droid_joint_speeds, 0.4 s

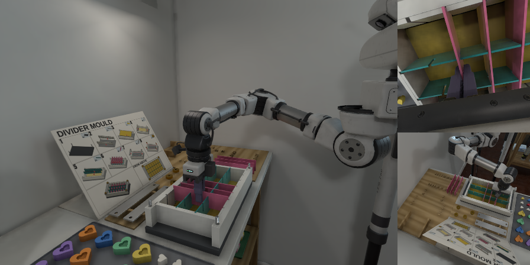R joints 33 106 -89 113 -75 85 79, 650 188 58, 0 0 -100, 0 -100 0, 2. Torso joints 581. Base. Camera 401 711 397, 42 -88 -24, -91 -42 -3

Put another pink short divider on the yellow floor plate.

[-0.01, -0.03, -0.05, 0.01, -0.04, -0.03, 0.00, 0.82, 0.000, 0.000, 0.000, 0.000]
